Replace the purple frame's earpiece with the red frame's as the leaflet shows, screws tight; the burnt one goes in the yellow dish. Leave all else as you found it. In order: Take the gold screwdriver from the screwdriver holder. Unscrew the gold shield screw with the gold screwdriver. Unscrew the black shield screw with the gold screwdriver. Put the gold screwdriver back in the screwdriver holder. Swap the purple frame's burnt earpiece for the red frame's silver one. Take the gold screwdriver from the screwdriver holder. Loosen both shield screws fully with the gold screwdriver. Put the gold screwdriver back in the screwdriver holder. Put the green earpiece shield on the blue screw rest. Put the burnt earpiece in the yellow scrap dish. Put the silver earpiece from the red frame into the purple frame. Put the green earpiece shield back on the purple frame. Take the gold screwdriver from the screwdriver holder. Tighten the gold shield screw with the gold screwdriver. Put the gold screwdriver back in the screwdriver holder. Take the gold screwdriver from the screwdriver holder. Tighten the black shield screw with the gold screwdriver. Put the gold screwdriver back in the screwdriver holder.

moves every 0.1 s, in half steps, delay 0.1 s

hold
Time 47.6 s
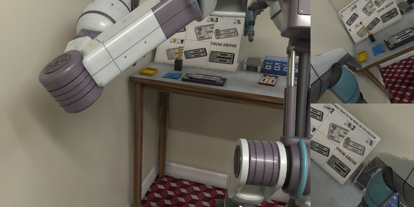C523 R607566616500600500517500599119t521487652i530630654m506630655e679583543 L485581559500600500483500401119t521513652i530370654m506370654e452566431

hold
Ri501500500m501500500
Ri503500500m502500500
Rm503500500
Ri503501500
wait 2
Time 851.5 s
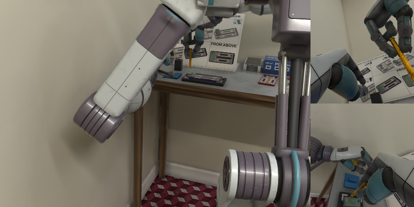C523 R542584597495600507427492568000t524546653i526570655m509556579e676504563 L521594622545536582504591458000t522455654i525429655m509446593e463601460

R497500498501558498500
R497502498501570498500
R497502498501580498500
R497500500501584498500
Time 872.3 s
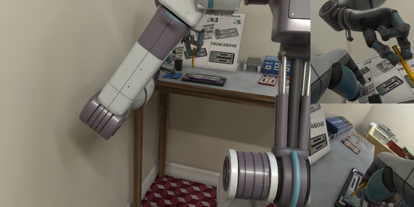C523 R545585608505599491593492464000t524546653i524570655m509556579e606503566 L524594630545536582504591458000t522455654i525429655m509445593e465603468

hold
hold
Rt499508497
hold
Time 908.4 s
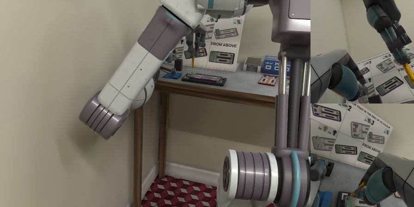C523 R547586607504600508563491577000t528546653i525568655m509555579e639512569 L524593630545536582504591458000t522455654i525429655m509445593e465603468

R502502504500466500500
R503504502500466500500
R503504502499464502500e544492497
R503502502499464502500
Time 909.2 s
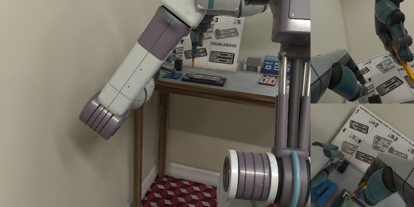C523 R547586608499600509516491598000t526545653i526568655m509555579e656506568 L524593630545536582504591458000t522455654i525429655m509445593e465603468

R502504501499466502500
R500502503499466502500
R501502506499466502500
R500502503499464502500
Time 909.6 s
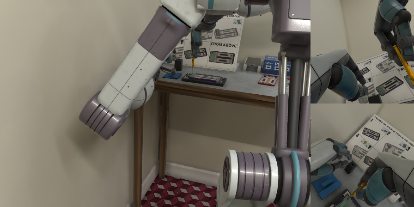C523 R547586608497600509487491599000t524545653i527567655m509555579e665503566 L524593630545536582504591458000t522455654i525429655m509445593e465603468

R500502503499464502500
R500502503499466502500
R502504504499466502500
R500504503499464502500
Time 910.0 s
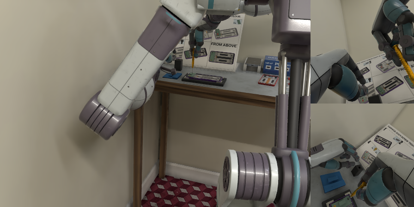C523 R547586609495600507465491593000t523545653i527567655m509555579e670502565 L524593630545536582504591458000t522455654i525429655m509445593e465603468

R502502504499464502500
R502502504499466502500
R500502503499466502500
R499500504499466502500
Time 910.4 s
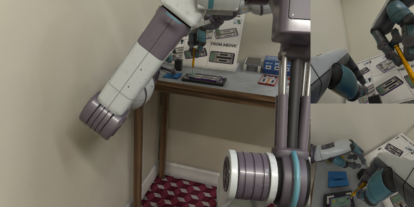C523 R547586609493600506442491581000t523545653i527567655m509555579e675499563 L524593630545536582504591458000t522455654i525429655m509445593e465603468

R499498504499466502500
R500496503499468502500
R500494503499472502500e491456499
R500494503499478502500t503517494
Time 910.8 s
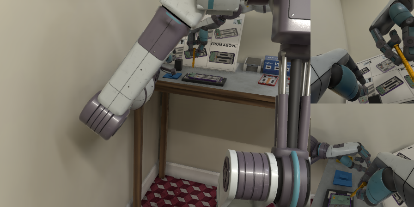C523 R547586609492600504424491564000t523545653i527567655m509555579e676493563 L524593630545536582504591458000t522455654i525429655m509445593e465603468

R499494504500484500500
R499496502t503515496i500484494
Rt502509498i499489497m500501499
Rt502507498i499492497
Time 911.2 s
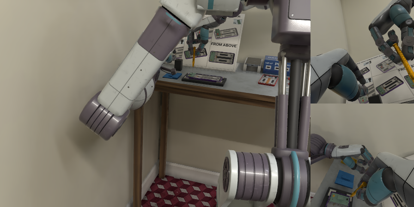C523 R547585610491600503416491554000t523545653i526567655m509555579e674487563 L524593630545536582504591458000t522455654i525429655m509445593e465603468

Ri501492497
L500500497
R500496500499502502500 L496500488
R500490500497504500500 L493500475
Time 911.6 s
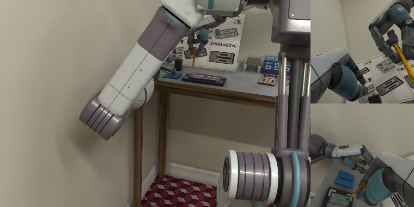C523 R547585610491600503416491554000t523544653i525567655m509556578e674487563 L524593630545536582504591458000t522455654i525429655m509445593e465603467

R500484500498506499500 L491500467
R499480502501508498500 L489500463
R498480503500508500500 L488500462
R494478508498506499500 L489500460
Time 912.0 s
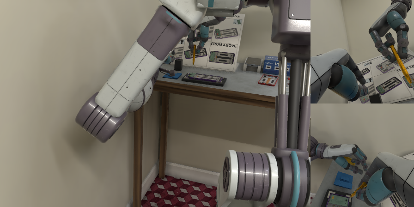C523 R547582610491600502419492558000t523544653i525567655m509556578e674486562 L522593623545536582504591458000t522455654i525429655m509445593e463602461

R489478519498506499500 L487502459
R485480529500508500500 L487500459
R483484539500508500500 L489502460
R479484544500506500500 L490500462
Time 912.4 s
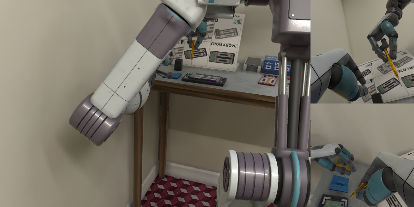C523 R545577614492600502422492562000t523544653i525567655m509556578e671484563 L519593615545536582504591458000t522455654i525429655m509445593e461600452

R477488550500506500500 L491502467
R477492554500508500500t501510497 L494500474
R477496557500508500500t500509498 L496502485
R475496556500506500500t501510497e456506511
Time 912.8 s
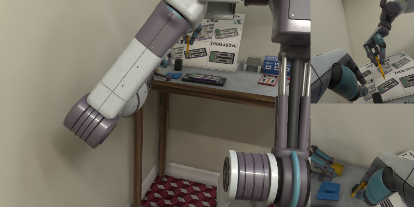C523 R540575624492600502425493566000t523544653i525567655m509556578e664484565 L517593607545536582504591458000t522455654i525429655m509445593e460597445

R476498552501506498500t501508498
R480500547501508498500t502510497i502490497
R484504537500508500500t501512496i502488496
R488508531500508500500t501510497i502490497
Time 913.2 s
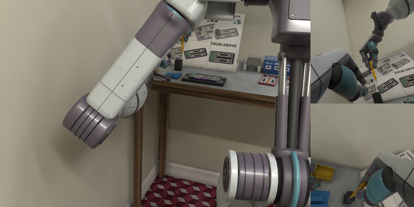C523 R535574636493600501429494570000t523544653i525568655m509556578e654487567 L517594607545536582504591458000t522455654i525429655m509445593e460597444

R493510520t501508498i501492497
R496510509502504501500
R498510503
R500508500
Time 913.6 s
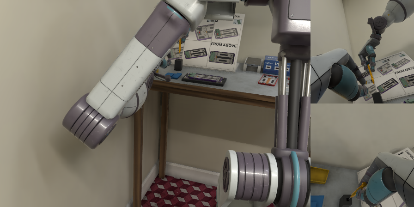C523 R533576640493600501432494573000t523544653i525567655m509556578e651488568 L517594607545536582504591458000t522455654i525429655m509445593e460597444

R500504500
hold
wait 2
R500502500
R499504502
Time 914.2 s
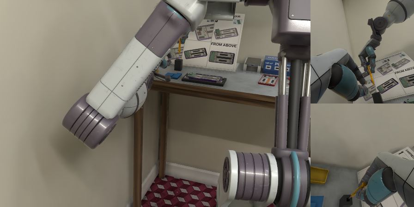C523 R533577640492600502432494573000t523544653i525568655m509556578e651489568 L517594607545536582504591458000t522455654i525429655m509445593e460597444

R499508502
R499510502
R500512500
R500516500
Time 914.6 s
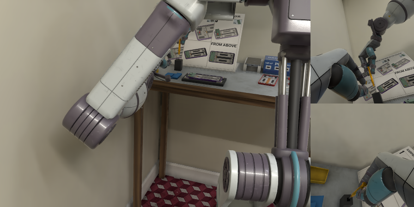C523 R533579640492600502432494573000t523544653i525568655m509556578e651490568 L517594607545536582504591458000t522455654i525429655m509445593e460597444

R500518500
R502518501
R502516501
R500516500
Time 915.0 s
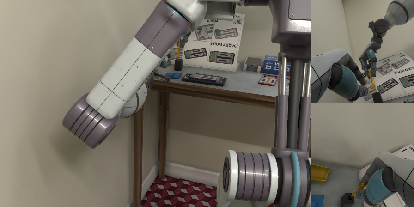C523 R533582640492600502432494573000t523544653i525568655m509556578e650492568 L517594607545536582504591458000t522455654i525429655m509445593e460597444

R500512500
R500508500
hold
hold
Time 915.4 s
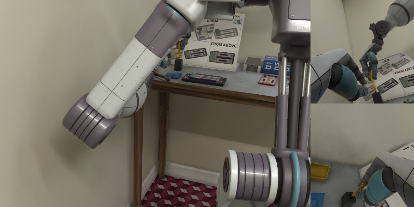C523 R533585641492600502432494573000t523544653i525568655m509556578e650494569 L517594607545536582504591458000t522455654i525429655m509445593e460597444

hold
R500502500
R500504500t500508497
R500506500
R500506500
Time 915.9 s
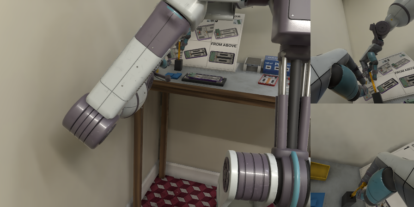C523 R533586640492600502432494573000t522544653i525568655m509556578e650494569 L517594607545536582504591458000t522455654i525429655m509445593e460597444

R500506500
R500506500
Rt501509497i502491497
Rt501511497i502489496
Rt501513497i502487496
Rt501515496i502485495
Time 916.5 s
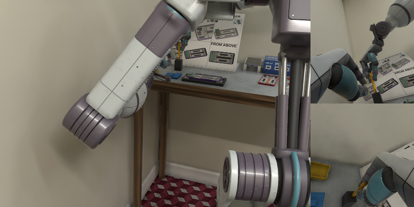C523 R533586641492600502432493573000t522545653i525567655m509556578e650495569 L517594607545536582504591458000t522455654i525429655m509445593e460597444

Rt502517494i503483493
R500502500t502518494i503482493
R500500500
R500498500
R498496499t501512496i502487495
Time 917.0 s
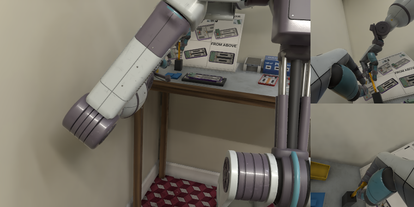C523 R533586640492600502432494573000t522546653i525567655m509556578e650495569 L517594607545536582504591458000t522455654i525429655m509445593e460597444

Rt501507498i501492497
hold
hold
R500500500502500501500
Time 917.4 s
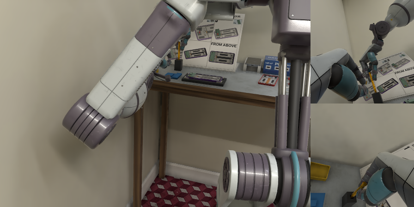C523 R533586640492600502432494573000t522545653i525568655m509556578e650494569 L517593607545536582504591458000t522455654i525429655m509445593e460597444

R501498498502500504500
R502500497502500504500
R502502497502500504500
R501506498e501496498
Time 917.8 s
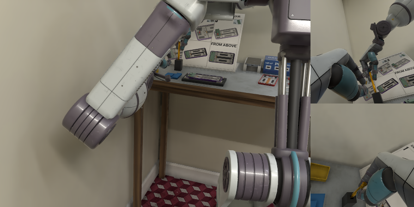C523 R533585640491600503432491573000t522545653i525568655m509556578e651494569 L517593607545536582504591458000t522455654i525429655m509445593e460597444

R500506500
R499504502
R500508500
R502508501t501509497i501491497
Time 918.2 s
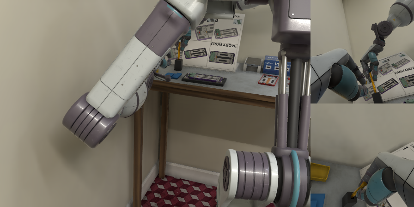C523 R533586640489599503432490573000t522545653i525567655m509556578e651494568 L517594607545536582504591458000t522455654i525429655m509445593e460596444

Rt502511497i502489497
R500508500t502512496i502487496
Rt502514496i503485495 L499500502
Rt501514496i503484494
